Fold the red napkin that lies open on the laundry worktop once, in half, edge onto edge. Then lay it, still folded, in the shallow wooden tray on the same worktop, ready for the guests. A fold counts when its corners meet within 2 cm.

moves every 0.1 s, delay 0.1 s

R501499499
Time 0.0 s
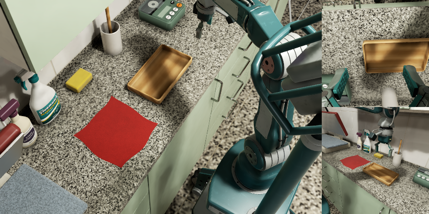C555 R536726487501600499449500414070

B499495500
R501498500 B497484500
B495469500
B492455500
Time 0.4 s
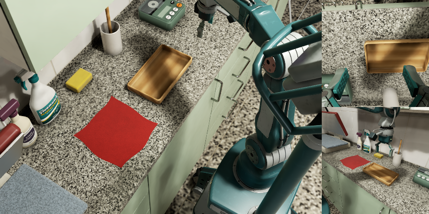C555 R538725489501600500449500414070

B491446500
B490444500
B491450501
B492459501
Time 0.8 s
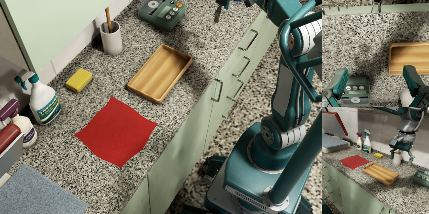C555 R554726509501600499449499414070

B495472500
B498487500
hold
hold
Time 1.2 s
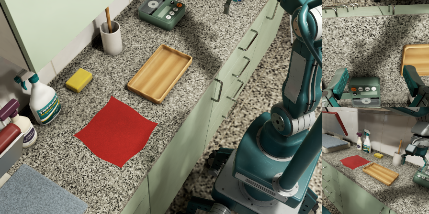C555 R561726517500600499449499414070

hold
hold
hold
hold
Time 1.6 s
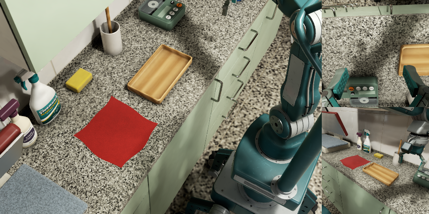C555 R560725516501600499450500414070

hold
hold
hold
R482500483500491498500
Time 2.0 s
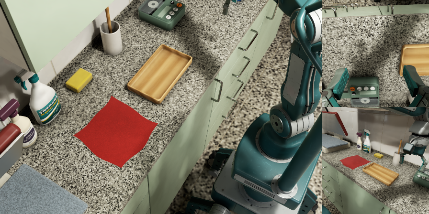C555 R561726516501600499449500414070

R464501467501481497500
R457502461502477496500
R458502461501477496500
R458501461501477497500
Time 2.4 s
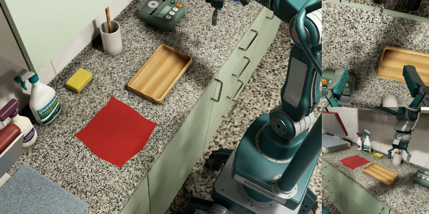C555 R546727503506600502474503403070

R458502461501478497500
R458502462500478497500
R458502462500478497500
R459502462501478497500
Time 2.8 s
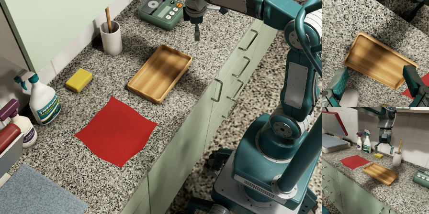C555 R525728484510599506513505401070

R458502463501477496500
R458502462500477496500
R458502463500478497500
R458502463501478497500
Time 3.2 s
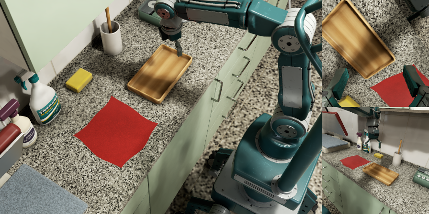C555 R506730467513598512546504411070

R458502463501477497500
R459502462500477497500
R459502462500478497500
R459502463501478497500
